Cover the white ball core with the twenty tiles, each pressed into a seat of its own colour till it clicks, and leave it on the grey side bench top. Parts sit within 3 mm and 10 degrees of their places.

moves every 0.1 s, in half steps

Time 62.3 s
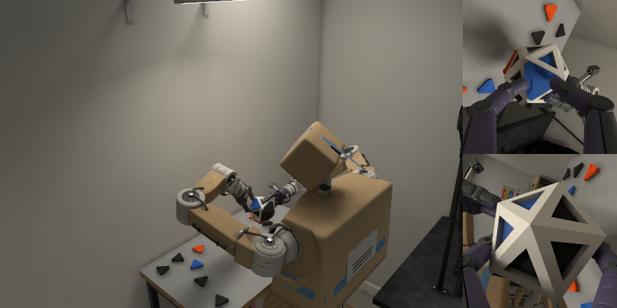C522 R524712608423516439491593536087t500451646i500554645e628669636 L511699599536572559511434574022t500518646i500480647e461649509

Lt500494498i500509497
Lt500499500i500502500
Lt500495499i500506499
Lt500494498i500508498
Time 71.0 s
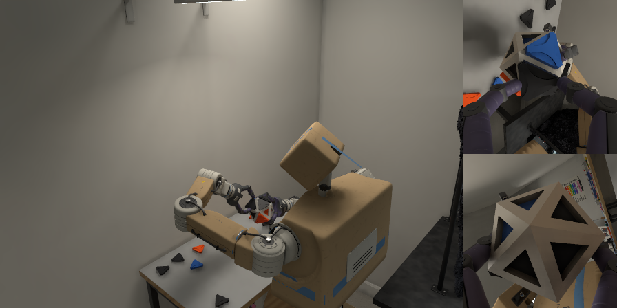C522 R522713609426470440514581444087t500450646i500553646e621700628 L510699599557565551534425557043t500529646i500470646e459654508

L513512505
L510510503502498500500
L508508503
L508508503
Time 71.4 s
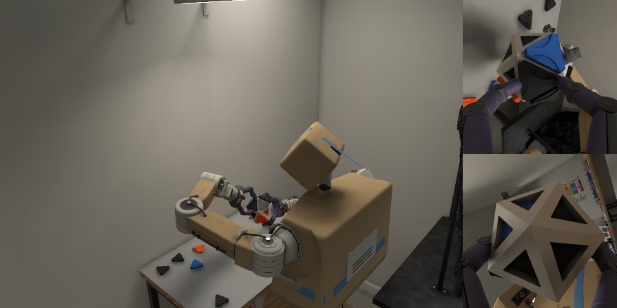C522 R522713609426470440514581443087t500450646i500553646e621700628 L512702601557564552533424556043t500529646i500470646e459657509

L508506503
L510506503
hold
hold
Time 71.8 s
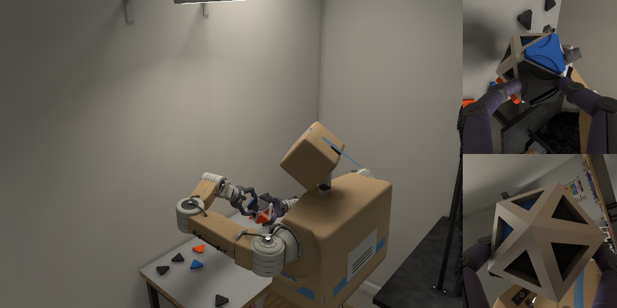C522 R522714610426471440514581443086t500450645i500554645e621700628 L513703602556564552533424556043t500529646i500470646e460657510

L500496496
L497492492
L497492492
hold
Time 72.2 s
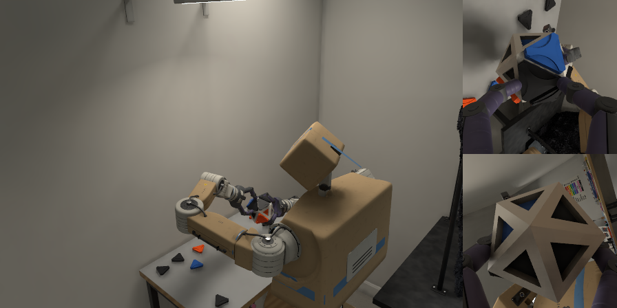C522 R522713609426470440514581443086t500450645i500553646e621700628 L513702601557564552533424556043t500529646i500470646e459657509

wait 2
L498496496t500495499i500507499
L493492491t500501500i500501500
L478484483502502502500t500502500i500498500
L460482478503504506500t500504500i500496500
